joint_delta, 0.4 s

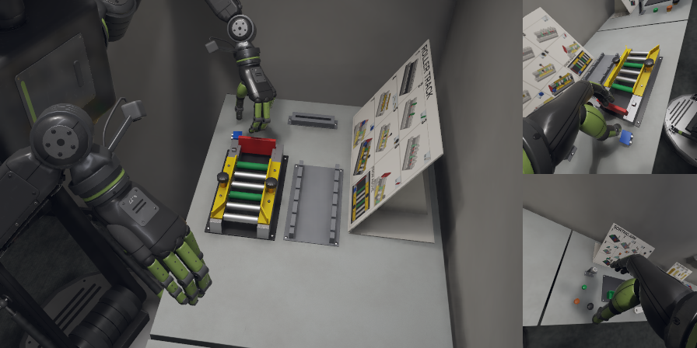R joints 81 49 -48 112 -115 104 -131, 485 -229 374, 0 0 -100, 100 0 0, 96, tips 15 -12 123, 21 106 124, 4 106 125, -13 107 122, -28 104 102. L joints 59 109 -97 119 127 -25 -43, 266 391 96, -11 -24 -96, -92 39 1, 46, tips 15 -16 125, 24 -77 125, 6 -77 125, -10 -40 65, -21 -39 59. Torso joints 460. Base. Camera 807 -580 991, -33 64 -70, 88 47 1

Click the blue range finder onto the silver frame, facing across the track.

R499500500501500499500500 L406529542555392615649501t500500500i500500500m500499500r500500501l500500500 B500500500
